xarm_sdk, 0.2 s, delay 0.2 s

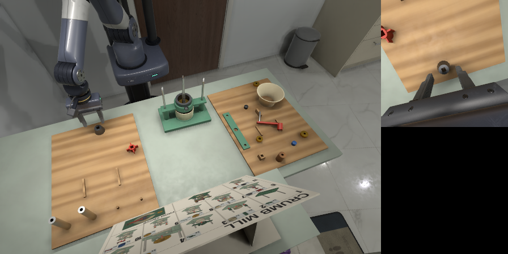R 439 -229 917, 8 -5 -100, -6 -100 5, 55. Base. Camera 1039 -62 1582, -53 22 -82, 38 93 0
arm.set_servo_cartesian([438.7, -229.5, 916.5, 177.3, -4.7, -3.2])
arm.set_gripper_position(423)
base.move(0.0, 0.0, 0.0)

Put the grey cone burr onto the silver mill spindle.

arm.set_servo_cartesian([438.0, -228.8, 907.5, 179.8, -0.3, 3.8])
arm.set_gripper_position(425)
base.move(0.1, -0.1, 0.0)
